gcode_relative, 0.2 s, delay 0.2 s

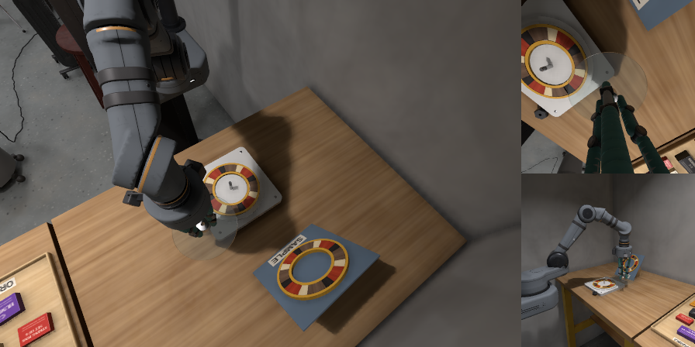R 574 -79 90, 2 7 -100, 100 9 3, 29. Base. Camera 786 -79 681, -37 28 -89, 57 82 2

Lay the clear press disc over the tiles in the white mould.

G91 G1 X-19.7 Y31.8 Z-0.1 A0.8 B-0.6 C5.6 S20.1
